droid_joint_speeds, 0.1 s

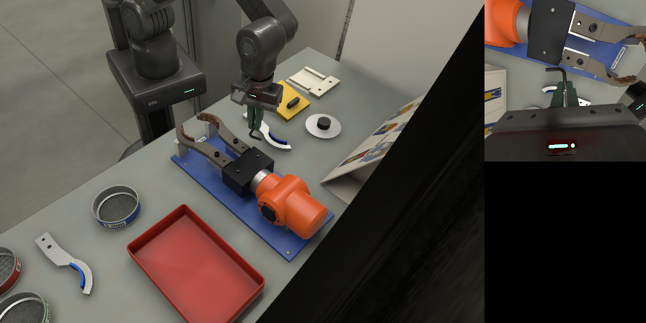R joints -17 35 89 0 55 -109, 535 81 127, 0 0 -100, -80 -60 0, 6. Torso joints 436. Base. Camera 1059 -277 723, -55 34 -76, 51 86 2

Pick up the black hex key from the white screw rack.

[0.12, 0.10, -0.16, 0.02, 0.06, 0.36, 0.96, 0.000, 0.000, 0.000, 0.00]
